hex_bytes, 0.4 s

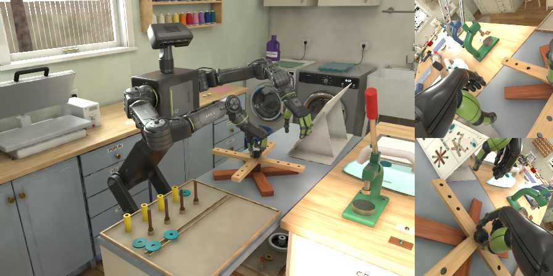R 180 563 1283, 0 100 0, 100 0 -9, 7, tips 1 31 125, 29 63 126, 6 44 70, -10 40 63, -21 40 57. L 341 508 1347, 0 100 0, -57 0 82, 65, tips 15 -7 125, 21 -86 125, 4 -86 126, -12 -87 122, -27 -89 109. Base. Camera 663, -1 36 93, 100 2 0

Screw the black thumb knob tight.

800800800800800800E2678677580285289081C80080080080080080080080080080080080080080080052C800800800800800800800800800800800800800800800800800800
